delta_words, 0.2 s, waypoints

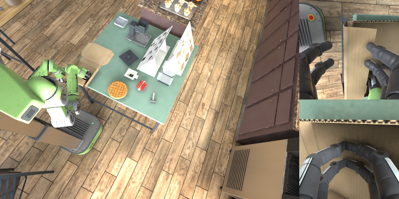R -436 1291 750, 18 90 40, -38 44 -81, 0, tips 18 -9 147, 18 0 143, -18 0 143, -18 -9 147. L -587 1236 676, 9 98 19, 42 -21 88, 58, tips 18 37 146, 18 -37 147, -18 -36 147, -18 38 146. Base. Camera 2064, 10 92 37, 99 -11 0

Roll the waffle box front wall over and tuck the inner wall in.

R down 1 away 2 tipaway 0 open 1t500527484i500474482m500474482r500537476 L down 2 away 2 tipaway 0 open 1t500501500i500500500m500499500r500499500 B500500500
